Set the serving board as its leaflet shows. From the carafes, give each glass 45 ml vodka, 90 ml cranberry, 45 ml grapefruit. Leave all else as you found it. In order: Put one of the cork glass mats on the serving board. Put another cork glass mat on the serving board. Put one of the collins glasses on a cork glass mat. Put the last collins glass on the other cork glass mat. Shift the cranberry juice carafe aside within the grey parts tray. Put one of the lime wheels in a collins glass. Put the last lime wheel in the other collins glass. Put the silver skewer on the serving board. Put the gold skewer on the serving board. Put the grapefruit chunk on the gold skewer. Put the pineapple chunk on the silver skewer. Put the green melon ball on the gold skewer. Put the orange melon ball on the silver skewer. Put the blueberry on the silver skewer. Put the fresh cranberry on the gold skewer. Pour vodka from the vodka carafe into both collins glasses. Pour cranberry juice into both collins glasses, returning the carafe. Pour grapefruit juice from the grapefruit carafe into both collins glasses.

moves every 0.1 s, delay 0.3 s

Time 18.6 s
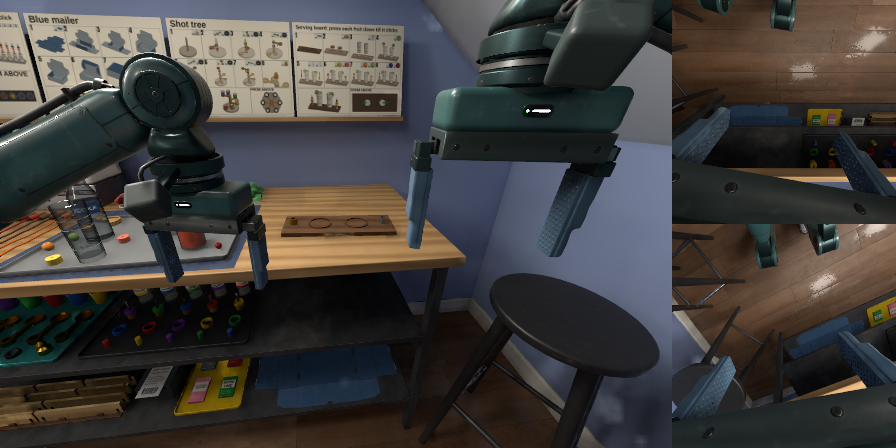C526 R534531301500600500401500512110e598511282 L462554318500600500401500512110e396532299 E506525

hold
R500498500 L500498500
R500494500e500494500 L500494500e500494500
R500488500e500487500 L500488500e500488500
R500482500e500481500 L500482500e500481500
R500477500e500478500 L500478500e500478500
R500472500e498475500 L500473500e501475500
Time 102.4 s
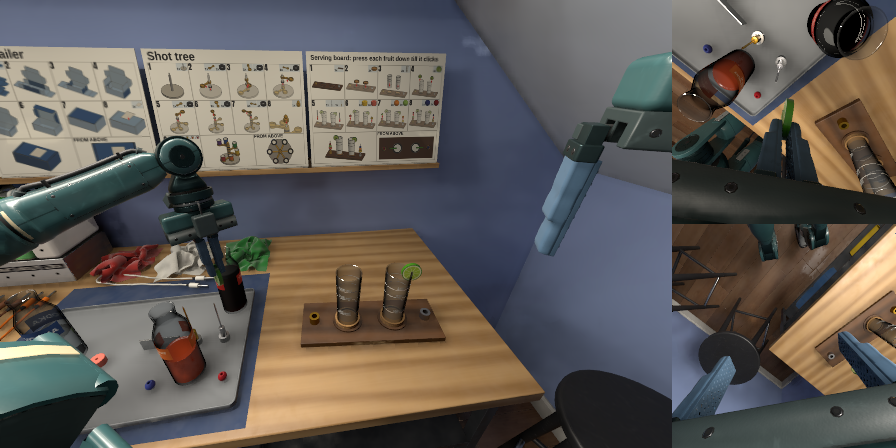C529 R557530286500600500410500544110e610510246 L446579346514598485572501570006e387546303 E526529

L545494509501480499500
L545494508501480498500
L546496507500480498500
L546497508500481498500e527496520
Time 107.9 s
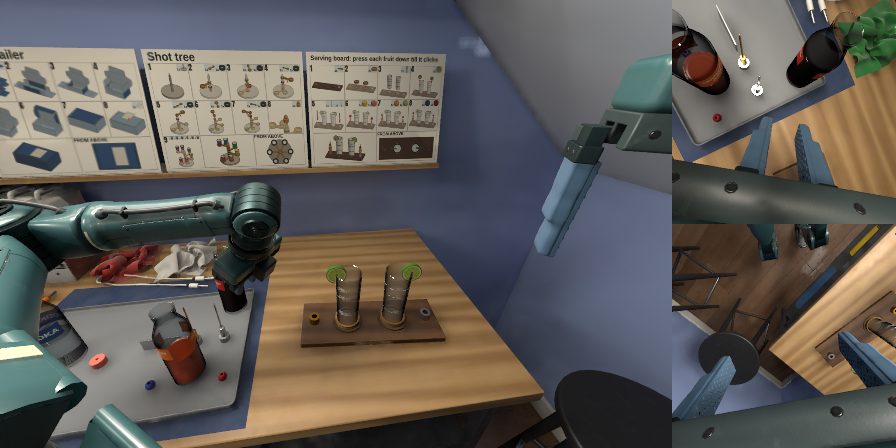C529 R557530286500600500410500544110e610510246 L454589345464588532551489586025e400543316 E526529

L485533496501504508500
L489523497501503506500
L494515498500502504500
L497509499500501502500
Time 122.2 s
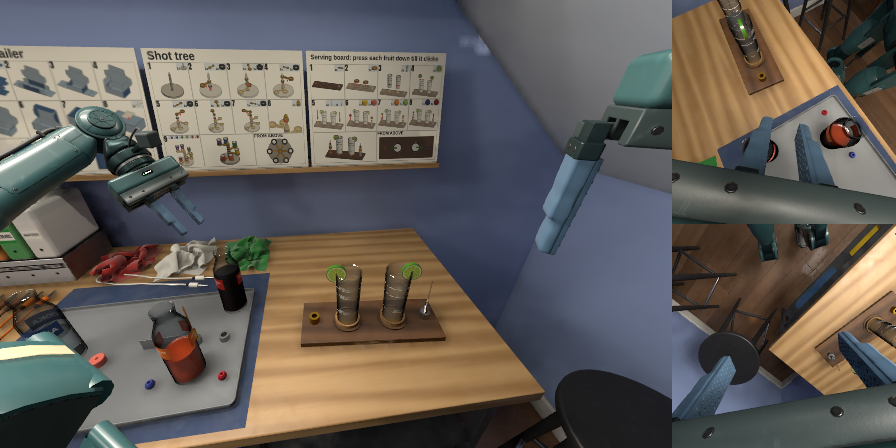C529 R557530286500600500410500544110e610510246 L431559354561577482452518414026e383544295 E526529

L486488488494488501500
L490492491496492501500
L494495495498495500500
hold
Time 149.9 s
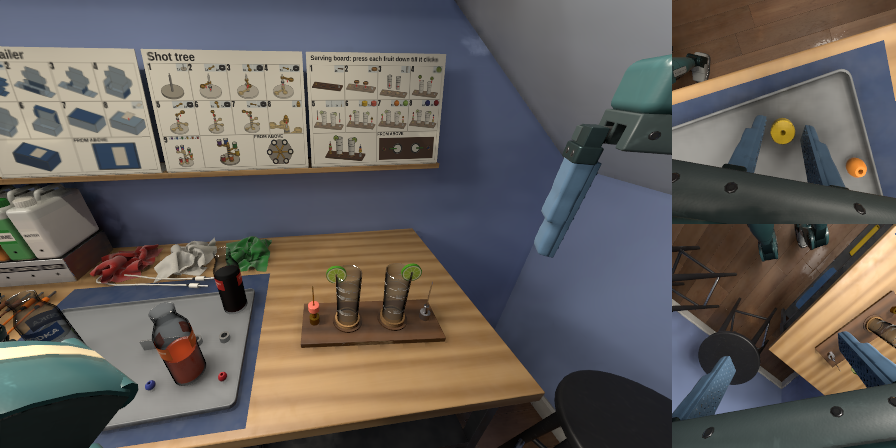C529 R557530286500600500410500544110e610510246 L356624304490597476408499539038e374537251 E526529

hold
L500500500500500500476
hold
hold
hold
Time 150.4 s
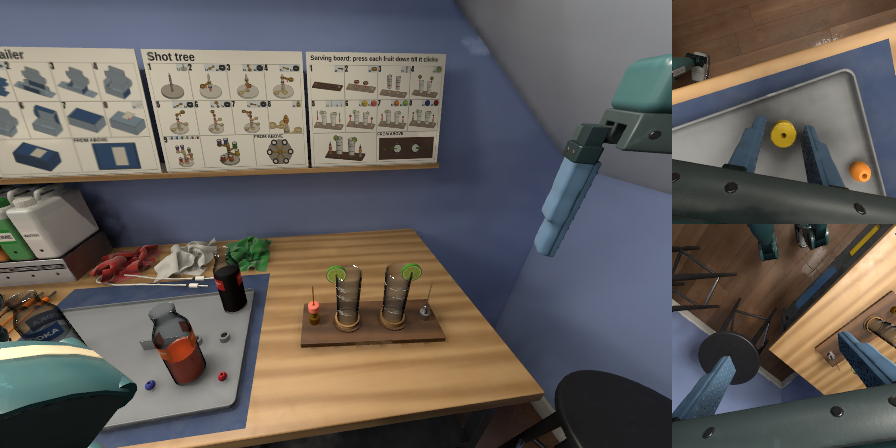C529 R557530286500600500410500544110e610510246 L356625304490597476408499539038e374538251 E526529

hold
hold
L500496500
L500489500
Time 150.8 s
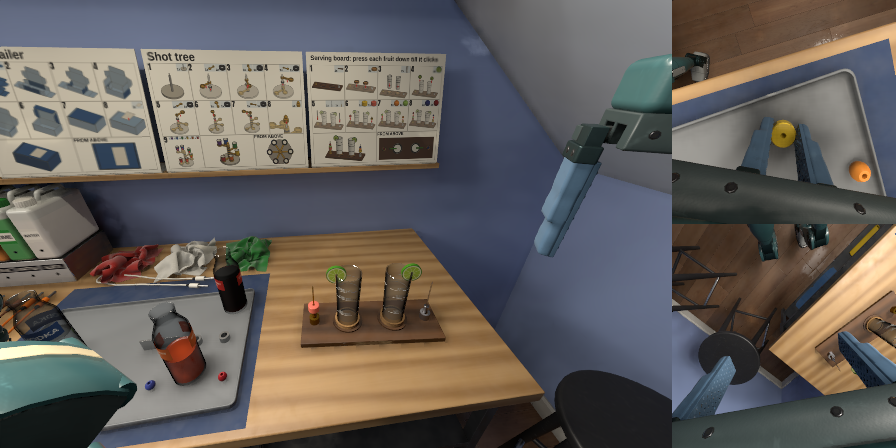C529 R557530286500600500410500544110e610510246 L356626304490597476408499539024e374538251 E526529

L500485500
L500486500
L500490500
L500493500
L499495500
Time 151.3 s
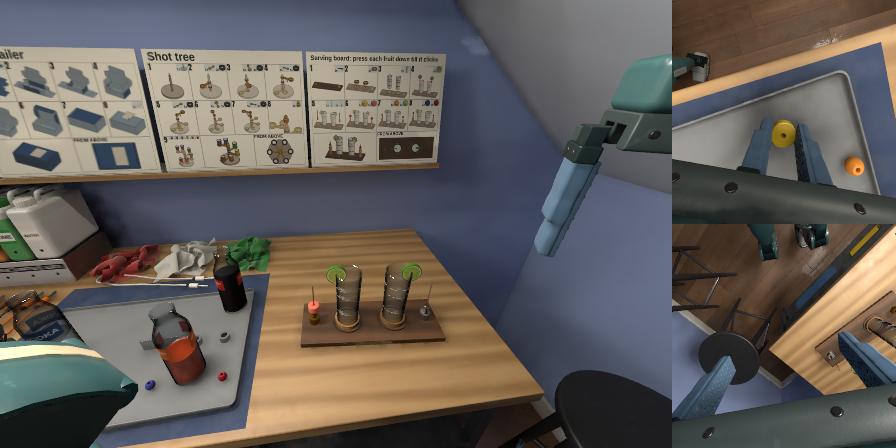C529 R557530286500600500410500544110e610510246 L356622304490597477408499538024e374536250 E526529

hold
hold
hold
L501486500500501500500
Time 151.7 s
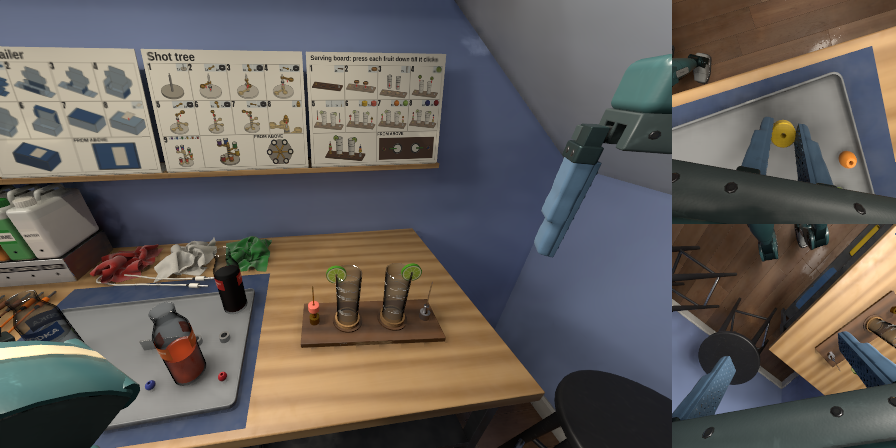C529 R557530286500600500410500544110e610510246 L356618304490597476408499539024e375535249 E526529

L501469501500502500500
L501454501500503499500e503492488
L501448501500503499500
L502445502500503499500
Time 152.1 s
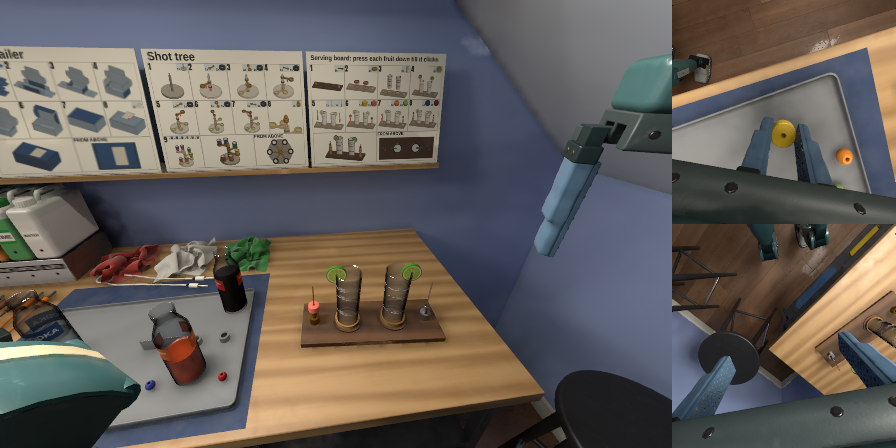C529 R557530286500600500410500544110e611510246 L356614304489597477408499539024e375535248 E526529

L505445503500504499500
L516449503501507499500
L527456502501509499500
L541471501501511499500e502498495
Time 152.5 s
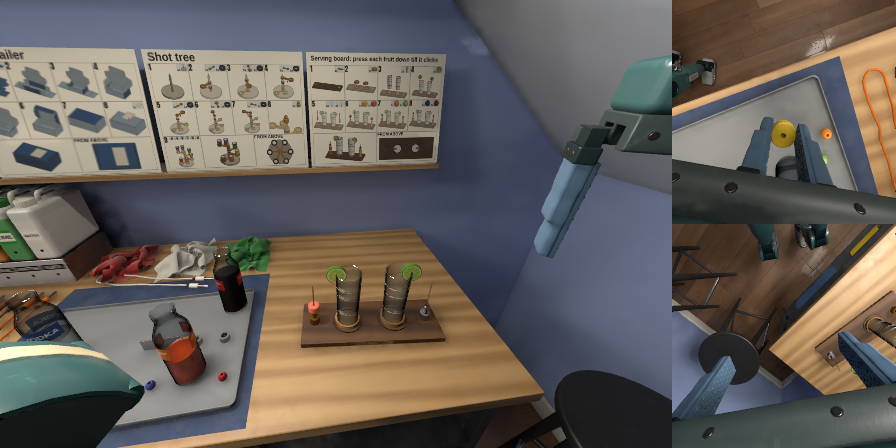C529 R557530286500600500410500544110e611510246 L357593305489597478410500544024e376530244 E526529

L551486501500512498500
L555496502501513498500
L556500503501513497500
L557502504501513497500e499496510
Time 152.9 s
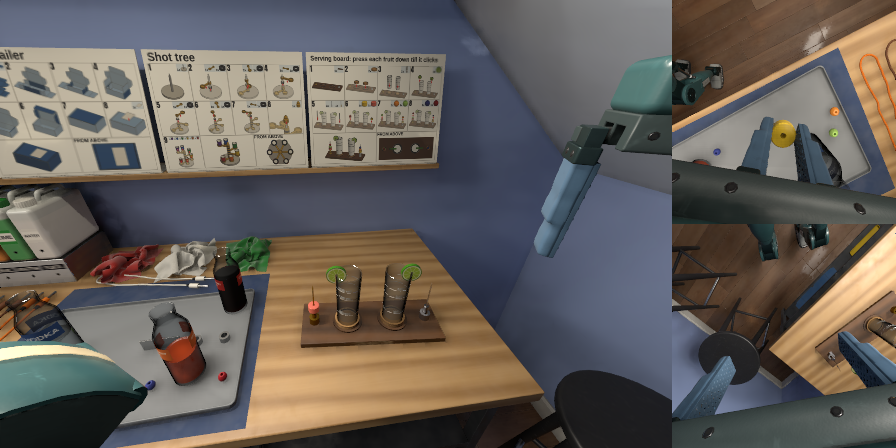C529 R557530286500600500410500544110e610510246 L370577305487597481417500555024e378527241 E526529

L557503505501513498500e500489515
L558503504501514498500e498494521
L558503503501514497500e495505529
L558502503501513498500e492514538
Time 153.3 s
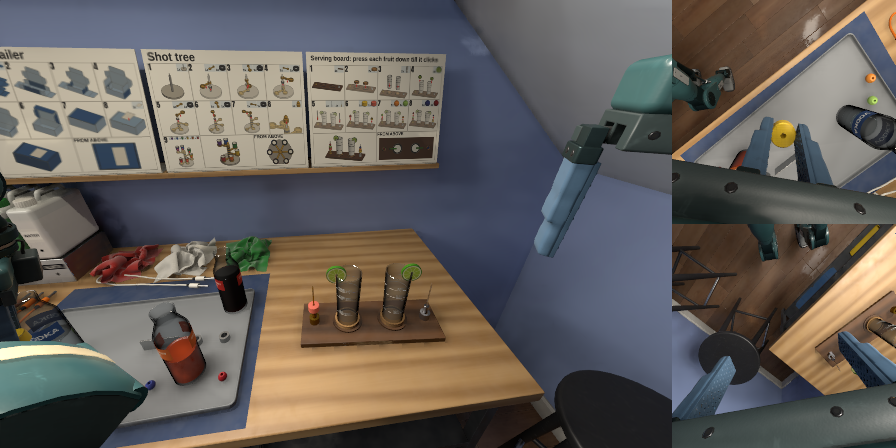C529 R557530286500600500410500544110e610510246 L393577306486598485429501570024e378526243 E526529

L558500503501513498500e495515549
L558499503501513498500e500517559
L557500503501513499500
L555501503500513499500
